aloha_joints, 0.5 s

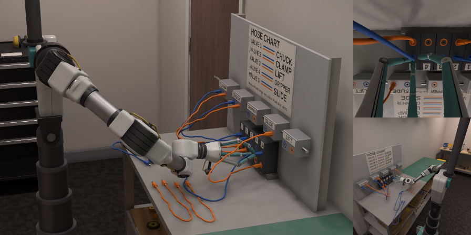R joints 54 47 -98 85 -43 -51 67, 756 -238 103, 98 -2 -17, 10 87 49, 11, tips 0 -5 198, 18 15 199, -4 6 199. Torso joints 456. Base. Camera -142 -2156 1025, 27 90 -34, 96 -29 1
[0.937, 0.819, -1.711, 1.480, -0.755, -0.894, 1.173, 0.06, 0.000, -0.005, 0.198, 0.018, 0.015, 0.199, -0.004, 0.006, 0.199, 0.456, 0.000, 0.000, 0.000]

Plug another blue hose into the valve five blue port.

[0.936, 0.818, -1.712, 1.479, -0.754, -0.892, 1.173, 0.08, 0.000, -0.006, 0.200, 0.020, 0.017, 0.200, -0.002, -0.006, 0.198, 0.456, 0.000, 0.000, 0.000]
